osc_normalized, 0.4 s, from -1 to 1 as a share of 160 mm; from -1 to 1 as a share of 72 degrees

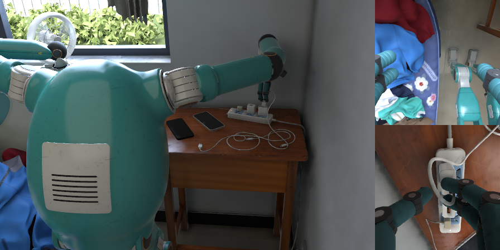R 573 -499 848, 1 0 -100, -96 29 -1, 10, tips 0 -15 145, 12 12 146, -12 13 146. L 368 276 892, 0 0 -100, 1 -100 0, 95, tips 0 57 146, 12 -56 146, -12 -56 146. Base. Camera -945 -409 1585, 86 14 -50, 13 -99 -5

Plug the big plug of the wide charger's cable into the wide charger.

[0.024, -0.008, 0.092, 0.000, 0.000, 0.000, 0.60, 0.000, 0.000, 0.000, 0.000, 0.009, -0.004, 0.000, 0.000, 0.000, 0.000, 0.000, 0.000, 0.000, 0.000, 0.000, -0.52, 0.000, 0.000, 0.000, 0.000, 0.000, 0.000, 0.000, 0.000, 0.000, 0.000, 0.000, 0.000]
